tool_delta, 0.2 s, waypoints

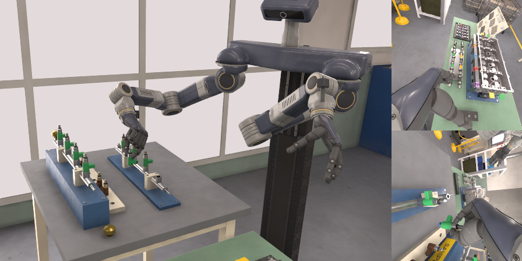R -205 503 1270, -24 82 -51, 90 0 -43, 4, tips 15 34 124, 16 60 125, 7 45 62, -10 42 56, -22 42 50. L 311 374 933, -64 68 -36, -72 -36 59, 96, tips 15 12 123, 21 -106 124, 4 -106 125, -13 -107 122, -28 -104 102. Base. Camera 647, 1 31 95, 100 -4 0

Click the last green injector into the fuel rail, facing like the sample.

R499533493482500475496t501507498i501493498m500500500r500499501l501499501 L500501500500500500500 B501500500
